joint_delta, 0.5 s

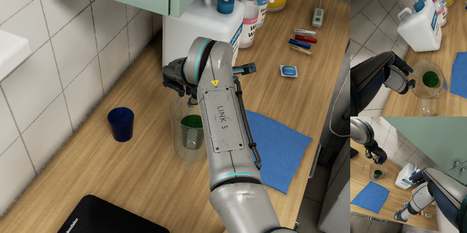R joints 170 34 50 86 -22 -95 60, 478 -137 432, 0 0 -100, 99 12 0, 93, tips 15 -10 122, 21 103 119, 4 105 123, -13 105 119, -28 101 98. L joints 112 33 80 74 -63 -70 35, 673 83 191, 3 -2 -100, -89 45 -3, 19, tips 15 -31 122, 23 -65 123, 6 -65 123, -8 -30 75, -18 -32 66. Torso joints 780. Camera 285 568 812, 44 -50 -74, -73 -68 3

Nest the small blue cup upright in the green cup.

L414440510280471572389501t500500500i500500499m500500500r500499502l500499505
